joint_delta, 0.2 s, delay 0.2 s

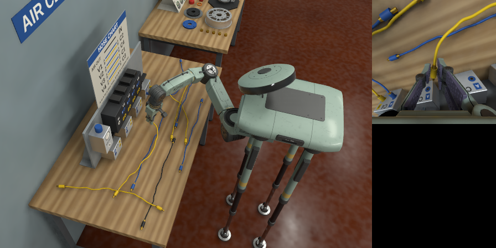R joints 57 107 -73 114 100 -96 81, 687 11 84, 19 -8 -98, 36 93 0, 15. Torso joints 580. Base. Camera 216 1169 1528, 15 -63 -76, -96 -28 4

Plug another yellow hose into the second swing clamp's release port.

R472472495482481521333485 B500500500
